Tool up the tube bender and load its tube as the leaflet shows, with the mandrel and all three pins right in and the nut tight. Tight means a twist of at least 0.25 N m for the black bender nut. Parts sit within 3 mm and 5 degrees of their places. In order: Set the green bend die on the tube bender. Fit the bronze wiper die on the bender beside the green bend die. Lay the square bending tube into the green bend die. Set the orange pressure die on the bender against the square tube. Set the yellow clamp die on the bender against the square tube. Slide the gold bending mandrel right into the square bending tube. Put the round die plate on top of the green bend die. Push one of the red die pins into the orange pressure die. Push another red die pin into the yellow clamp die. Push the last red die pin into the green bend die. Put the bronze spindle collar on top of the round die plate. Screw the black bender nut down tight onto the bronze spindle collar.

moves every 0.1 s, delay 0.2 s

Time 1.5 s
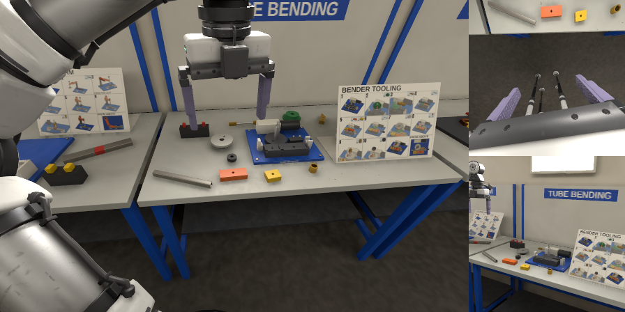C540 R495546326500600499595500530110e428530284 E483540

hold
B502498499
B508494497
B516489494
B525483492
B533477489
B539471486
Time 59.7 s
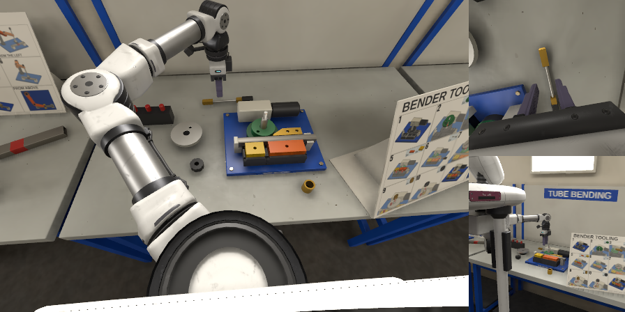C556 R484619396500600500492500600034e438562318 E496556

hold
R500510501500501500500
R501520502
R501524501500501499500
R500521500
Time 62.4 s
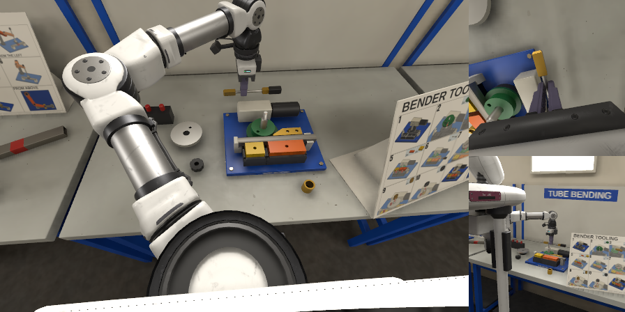C556 R508610383499600500493500600007e443555320 E496556

R554500469
R555500469
R555499469
R554499469
R554500469
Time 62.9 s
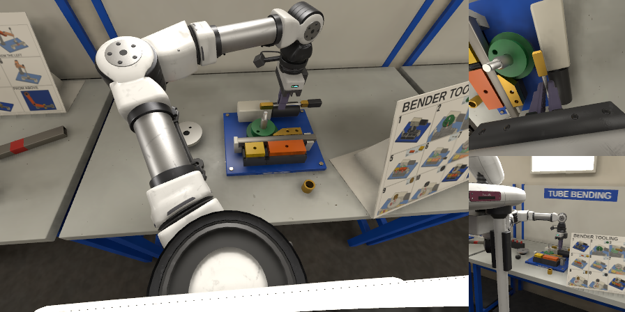C556 R536610366499600500493500600007e456552327 E496556

R554500469
R554500470
R550504472
R543511476
R526519485
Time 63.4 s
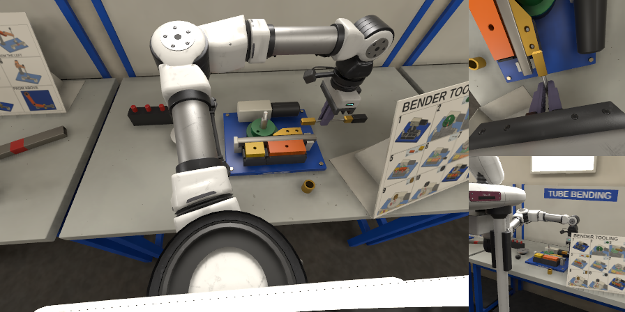C556 R565610350499600500493500600007e477549334 E496556

R510522494
R501515499
hold
R500500500500500500500
hold
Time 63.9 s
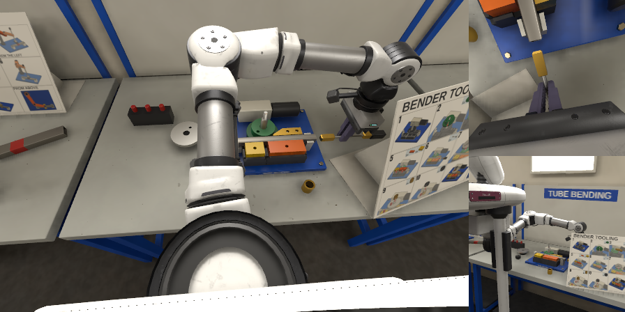C556 R577618343499600499493501600007e488553336 E496556

R499500501
R496500501
R493500502
R492500502
R492500501
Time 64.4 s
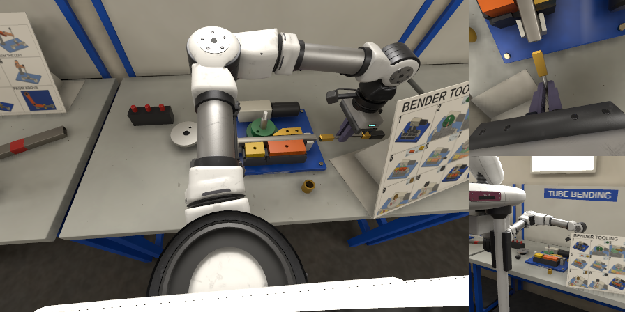C556 R576618343499600499493501600007e487553337 E496556

R493500500
R493500500
R491499499
R488499499
R485500499
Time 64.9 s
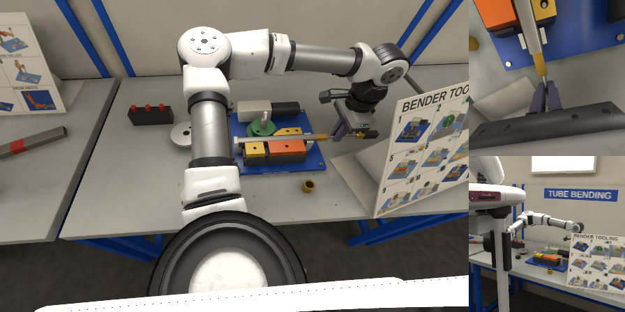C556 R572619344499600499493501600007e483553336 E496556

R482500499
R480500499
R481500499
R488499499
hold
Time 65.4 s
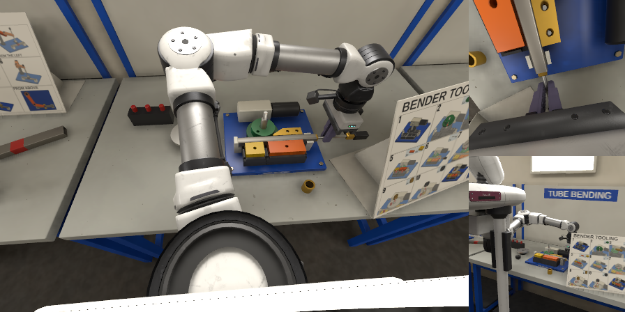C556 R564619343499600499493501600007e475552334 E496556

R500500500
hold
hold
hold
R500500500500500500525
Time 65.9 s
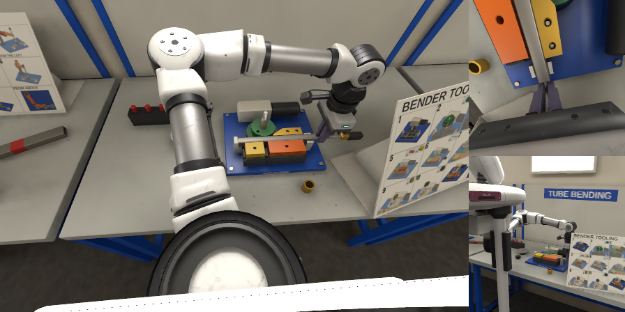C556 R561619343499600499493501600007e472552333 E496556

hold
hold
hold
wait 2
R508500500
R521500501
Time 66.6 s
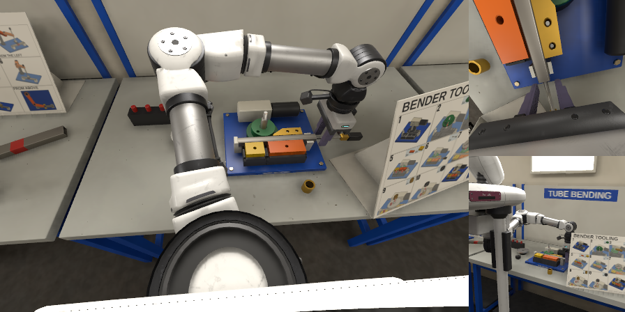C556 R561619343499600499493501600032e472552334 E496556

R535500502
R545500503
R545499503
R538499502
R525500502
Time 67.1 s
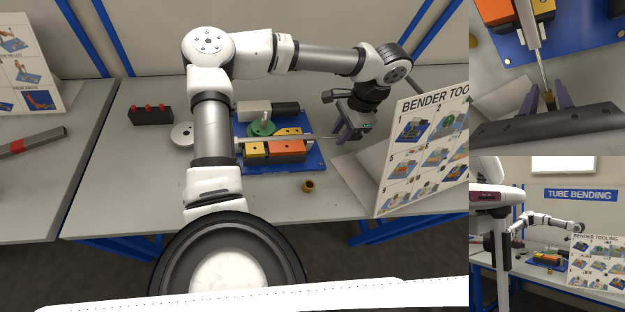C556 R577619344499600499493501600032e485553336 E496556

R512500501
hold
hold
R499500500500500500475
hold
R500500500
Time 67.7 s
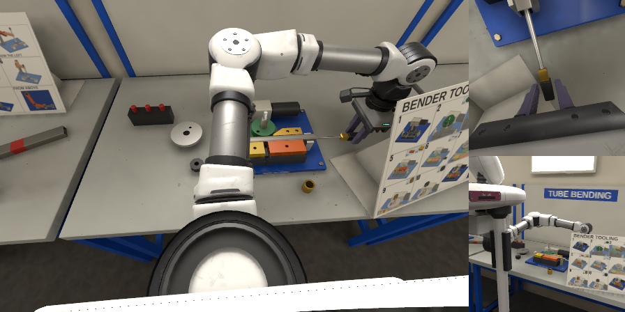C556 R585619345499600499493501600032e497554337 E496556

hold
hold
hold
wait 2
R495498500500500498500
R488497499
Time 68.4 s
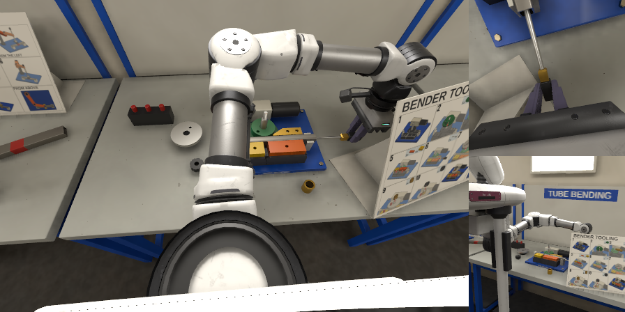C556 R585619345499600499493501600020e497554337 E496556

R477498499500500498500
R470499498
R467500498
R469500498e469501496
R476500499e475501496
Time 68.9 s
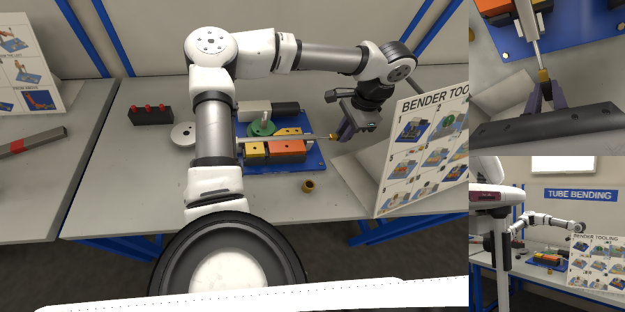C556 R575618344501600499493501600020e487553337 E496556

R483500499e484501497
R488500499
R490500499
R490500499
R489500499
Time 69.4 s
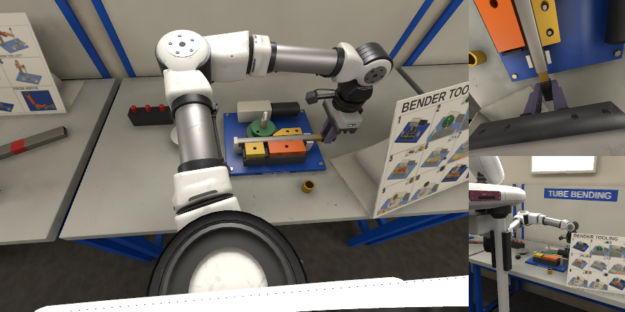C556 R565618343501600499493501600020e475553335 E496556

R490500500
R491500500
hold
hold
hold
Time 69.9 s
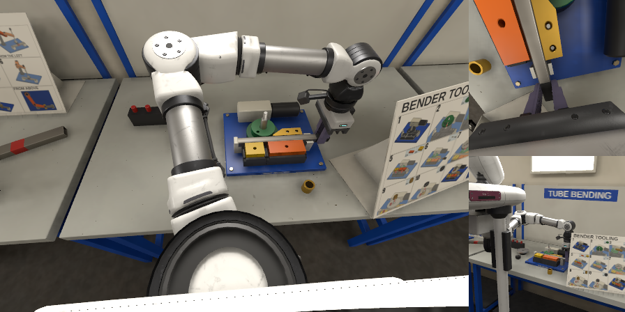C556 R560618343502600499493501600020e470553333 E496556

R498500500500500501512
hold
hold
hold
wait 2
R500493500
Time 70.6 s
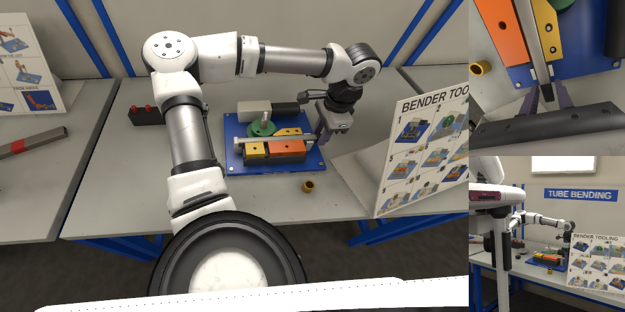C556 R560618343501600499493501600032e470553333 E496556

R500480500
R500463499
R500449498
R500441494500500500468
R501439489e503481493
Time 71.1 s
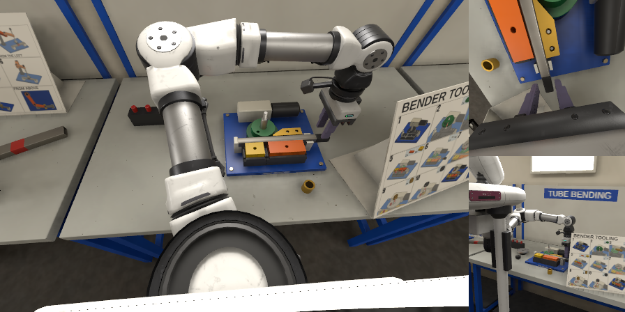C556 R560607342501600499493501600032e470549332 E496556

R502442481500505500500e506492498
R502448471500514500500e508492499
R504462458500522500500
R506481446500527501500
R511500441500529501500
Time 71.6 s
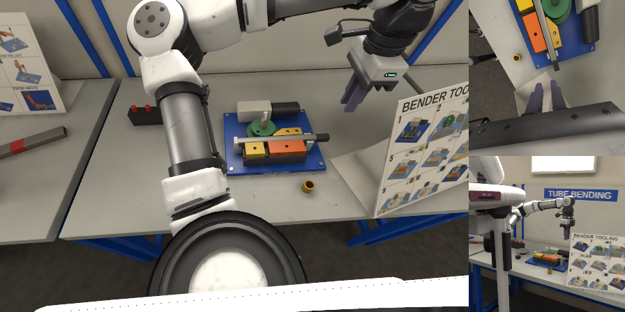C556 R560577333501600500506500600009e472540329 E496556

R517513443500529501500
R524523447499530501500
R530530453499531501500
R534535459500531500500
R536539465500530500500
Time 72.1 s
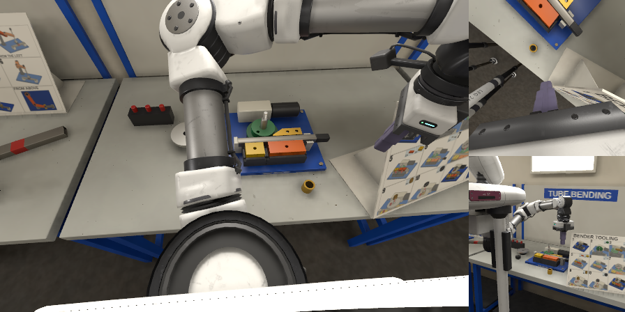C556 R569581304500600500556500583000e483540331 E496556

R536542470500529500500
R533546474500530499500
R528546479500524499500
R521544484500514499500
R515543489
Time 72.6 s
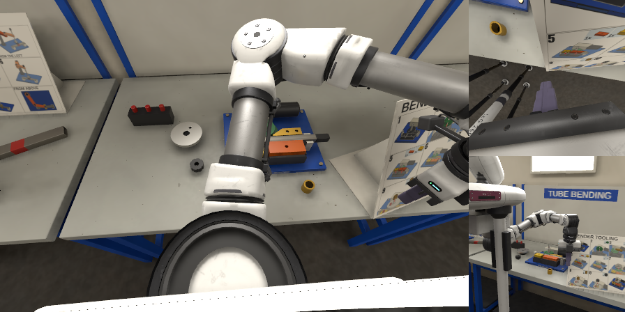C556 R586603287500600500591500541000e509549335 E496556

R509544494
R505541497500500500500
R502534499e504520503
R500523499
R499511500
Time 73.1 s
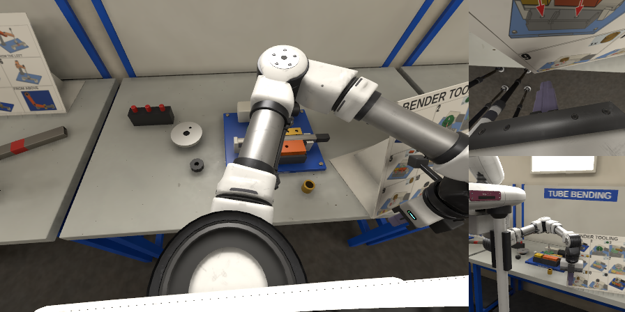C556 R592625283499600500594500534000e519560335 E496556

R500502500
hold
hold
R498500511500501500500
R495500522500503500500
R491500527499505500500
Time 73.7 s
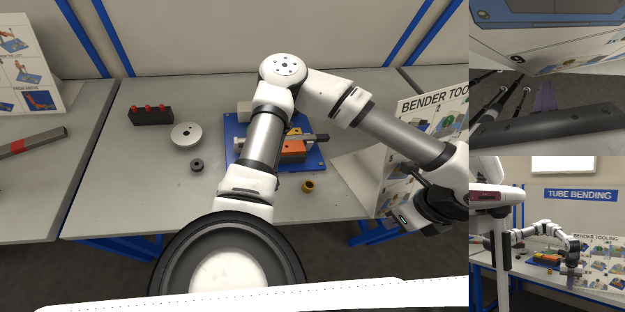C556 R592629283500600500594500534000e520564336 E496556

R488500527500507500500
R487500526500507500500
R487500526500508500500
R488500527500508500500
R489500528500508500500
